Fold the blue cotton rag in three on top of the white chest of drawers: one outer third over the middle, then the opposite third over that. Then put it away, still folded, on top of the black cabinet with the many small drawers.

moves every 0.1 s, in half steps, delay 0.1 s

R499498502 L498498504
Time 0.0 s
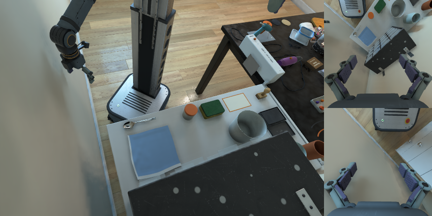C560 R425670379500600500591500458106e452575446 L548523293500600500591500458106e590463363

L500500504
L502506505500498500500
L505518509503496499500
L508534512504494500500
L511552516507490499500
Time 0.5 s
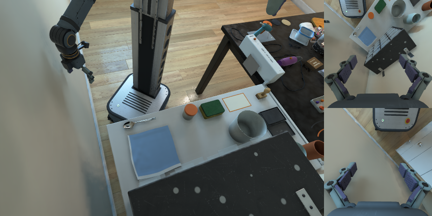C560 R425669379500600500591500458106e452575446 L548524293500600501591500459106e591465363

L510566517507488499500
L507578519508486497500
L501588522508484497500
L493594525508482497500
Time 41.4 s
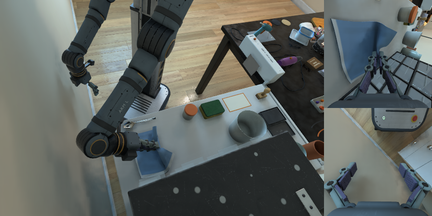C560 R425697380500600500591500458106e452602446 L510648293574565516559425530004e506580349

L490514498496500500500
hold
hold
hold
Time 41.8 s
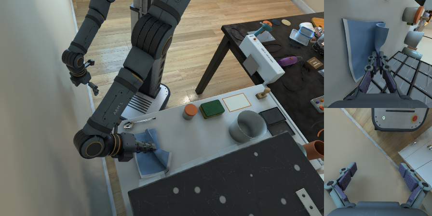C560 R425697380500600500591500458106e453602446 L508651292575565514559425531004e503574345

hold
hold
hold
hold
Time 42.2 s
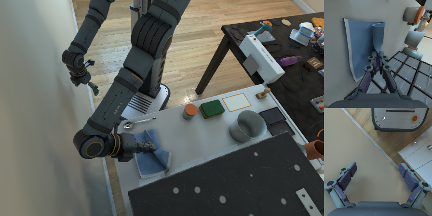C560 R425697380500600500591500458106e452602446 L508651292574565514559426532003e503574345

hold
hold
hold
hold
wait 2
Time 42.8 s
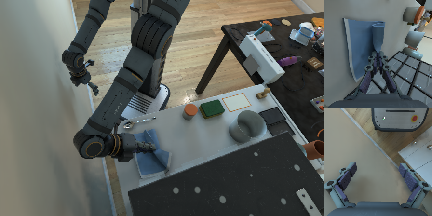C560 R425697380500600500591500458106e452602446 L508651292575565514559426532004e503574345

hold
hold
hold
hold
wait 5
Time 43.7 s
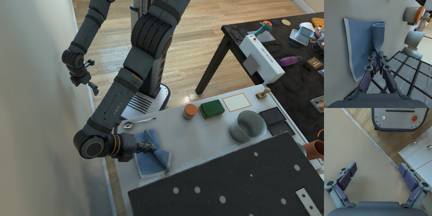C560 R425697380500600500591500458106e452602446 L508651292575565514559426532004e503574345

hold
hold
L502494505500500500514
L506490507500500500517
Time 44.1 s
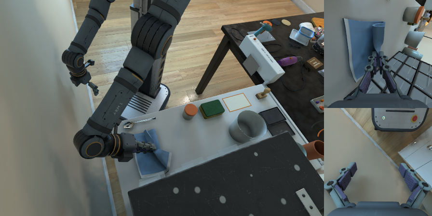C560 R425697380500600500591500458106e452602446 L508651292575565514559426532004e503574345

L507488508
L510488507500500500520
L511488505
L510488507498500499508
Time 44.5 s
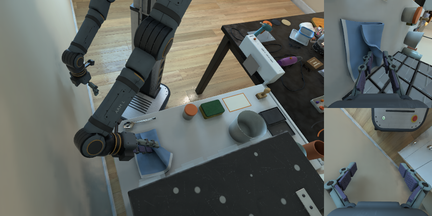C560 R425697380500600500591500458106e452602446 L509649292574565514559426532031e505579349

L509488509
L507488508500500500508
L506488505
L506490505
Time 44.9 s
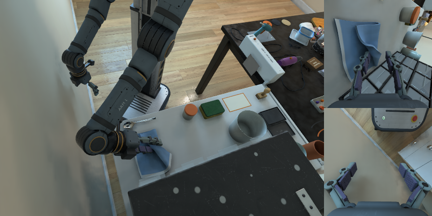C560 R425697380500600500591500458106e452602446 L510648293574566514559426532047e507583352

hold
hold
hold
hold
L491476500491504509503
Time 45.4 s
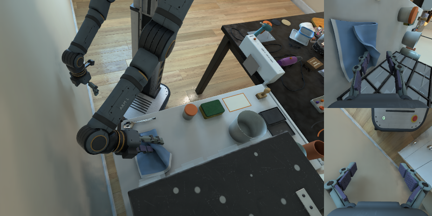C560 R425697380500600500591500458106e452602446 L511647293574565514559426532046e507584353

L482456501484506521496
L483450503481504529500
L494462508482500531500
L503478508482496531500
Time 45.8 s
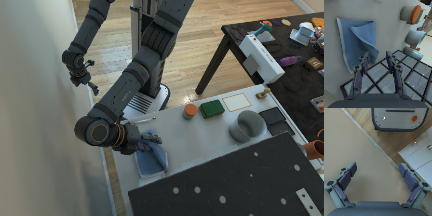C560 R425697379500600500591500458106e452602446 L509641293567574507567435535041e509590361

L508486506483494532500
L510490507484492530500
L512490508484490530500
L512492512483490532503
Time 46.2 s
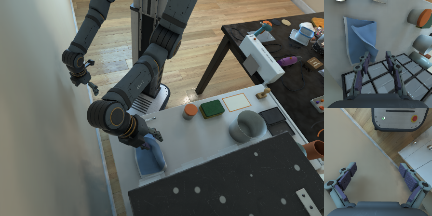C560 R425697380500600500591500458106e452602446 L509638294551586500577454543042e516596367

L514492513483490532500
L514494513483490532500
L514496513483490532494
L513498510485488533500
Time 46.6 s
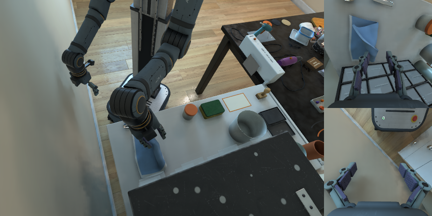C560 R425697380500600500591500458106e452602446 L512637296533594493582475552045e526600373

L511498509486486531493
L511498509484486530500
L511498509484486530500
L511500509483486532500
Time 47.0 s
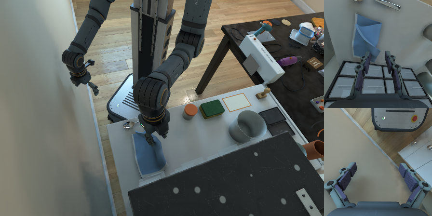C560 R425697380500600500591500458106e452602446 L514637298516598485580496560038e540601377

L513500510483486532500
L512502512483486532503
L512502512484486530500
L510504511484486530500
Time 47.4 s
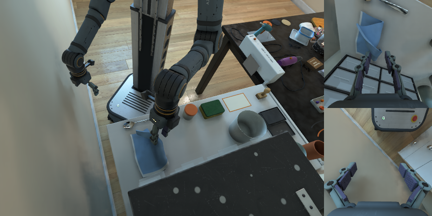C560 R425697380500600500591500458106e452602446 L516637299499597476573518566038e558599381

L510504511484486530494
L513506510481484529500
L513506510477484527495
L510508511475484526500
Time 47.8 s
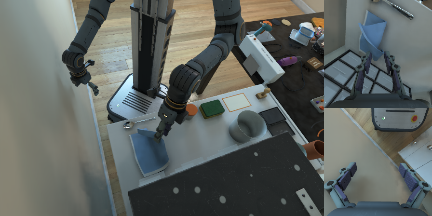C560 R425697379500600500591500458106e452602446 L518638301484592465562537570036e575591386

L508510510475486526500
L508512510475486526500
L511514509475484526500
L513514510475484526500
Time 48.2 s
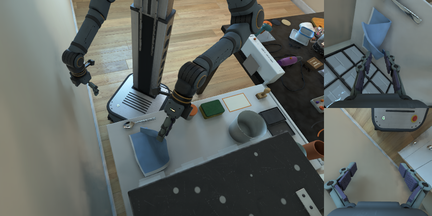C560 R425697380500600500591500458106e452602446 L520640302474583450548556568034e587582392

L511512509477486522503
L507508510485490515503
L502502505492496507503
L498500504497498503496
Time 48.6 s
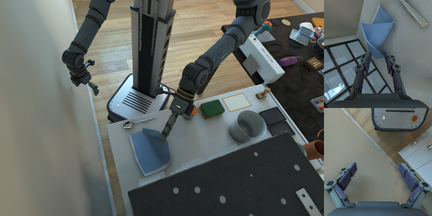C560 R425697380500600500591500458106e452602446 L522643304468571437533570563037e591579398

hold
hold
hold
L501496503
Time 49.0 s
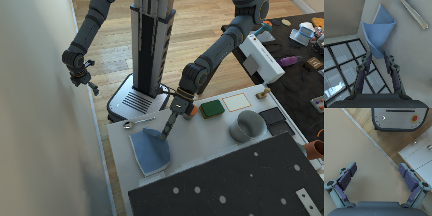C560 R425697379500600500591500458106e452602446 L521643304468570436531572562033e590579400

hold
hold
L499498502
hold
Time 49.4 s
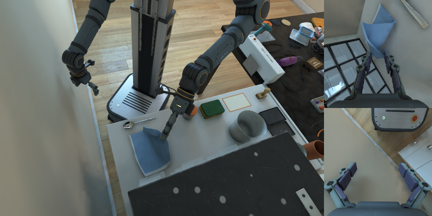C560 R425697379500600500591500458106e452602446 L522643304468570436531572562034e591579399

L499498502500500500512
L498498504
L497498503500500500524
L494500504
L493502501500500500518
L494506499
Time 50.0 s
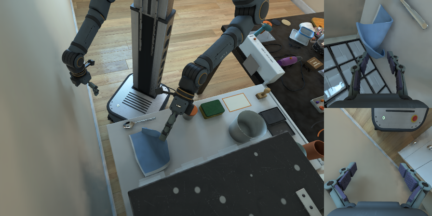C560 R425697379500600500591500458106e452602446 L521643304468570436531572562058e590579400

L494510495
L493512492
L492512490
L494510493
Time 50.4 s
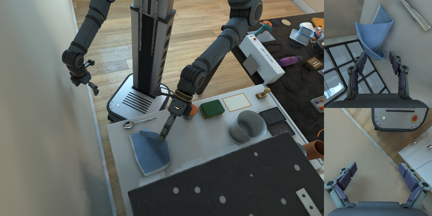C560 R425697379500600500591500458106e452602446 L520645303468570436531572562061e586583401

L496506494
hold
hold
hold
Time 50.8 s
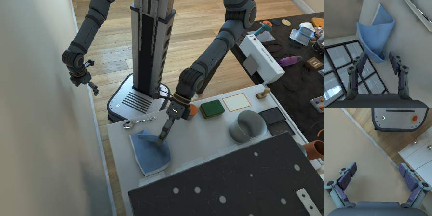C560 R425697379500600500591500458106e452602446 L519647301468570436531571562061e584585401

hold
hold
L497498503
hold
L497498501
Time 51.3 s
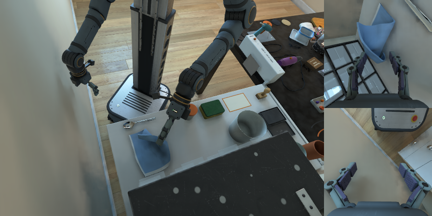C560 R425697379500600500591500458106e452602446 L519647301468570436531571563061e583585401

hold
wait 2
L497500497500500500503
L495502491500500500494
L496502485
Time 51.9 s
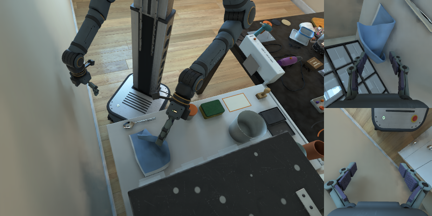C560 R425697379500600500591500458106e452602446 L519647301468570436532571563061e583586401

L496502485498500499479
L498504490
L497504497
L499502502500500500500
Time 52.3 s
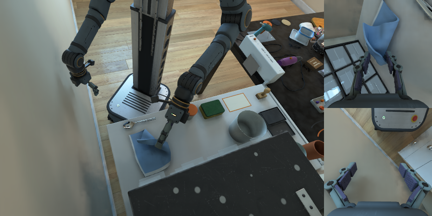C560 R425697379500600500591500458106e452602446 L518648298468570436532572562044e580588400

hold
hold
L499498502500500500486
L501498503
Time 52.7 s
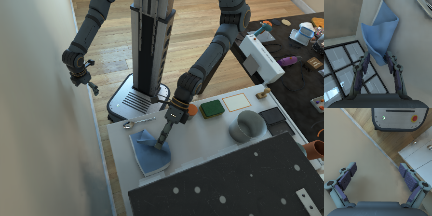C560 R425697380500600500591500458106e452602446 L518648298468570436532571562044e580589400

L500498504
hold
L500498504500500500490
L500498504500500500490
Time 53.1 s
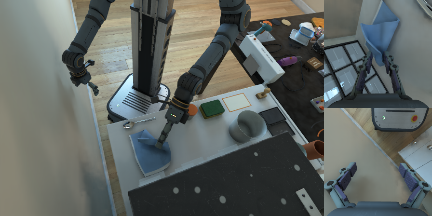C560 R425697379500600500591500458106e452602446 L518648298468570436532571562030e580588400

L500498504500500500490
L500498504500500500490
L502498505500500500490
L500498504500500500491
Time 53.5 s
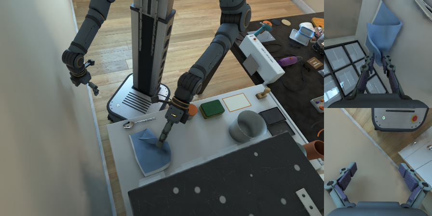C560 R425697379500600500591500458106e452602446 L518649299468570436532571563019e580588400

L501498503498500499495
L499498502498500499495
hold
L499498502500500500500
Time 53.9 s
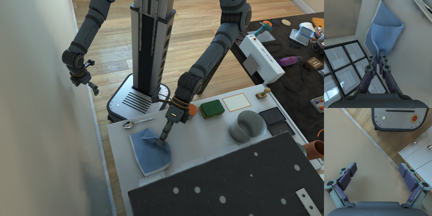C560 R425697380500600500591500458106e452602446 L519649299468570436532571562003e580588401

hold
hold
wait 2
L502494501499508493500
L505490498497514483500
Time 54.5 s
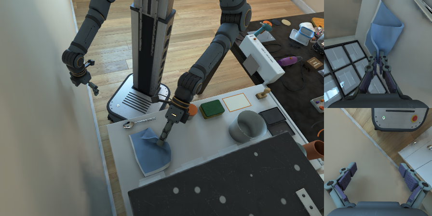C560 R425697379500600500591500458106e452602446 L519649299468570436532571562004e580588401

L506488496495520478500
L506490496495520478500
L506490496495522478500
L507490494495522476500
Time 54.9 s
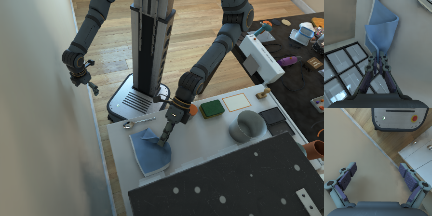C560 R425697379500600500591500458106e452602446 L520647298469572438546568557004e582587399

L509490495495522476500
L509490495495520476500
L508490497495520478500
L508490497495520476500
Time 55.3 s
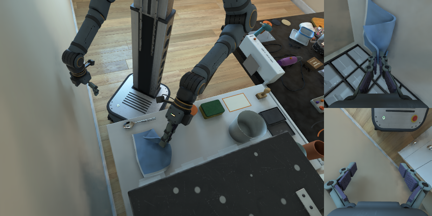C560 R425697379500600500591500458106e452602446 L521646297472575440562562548004e583586396

L508492497495520476500
L509492495498518475500
L509492495501514474500
L509490495502510470500
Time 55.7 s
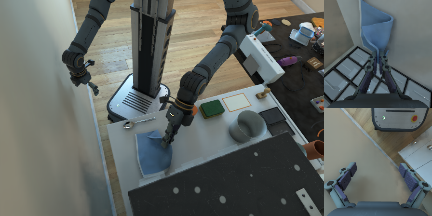C560 R425697380500600500591500458106e452602446 L523645296476577441576553538004e584586394

L506490496503508469500
L506492496503506469500
L507492494505506469500
L509492495505506469500
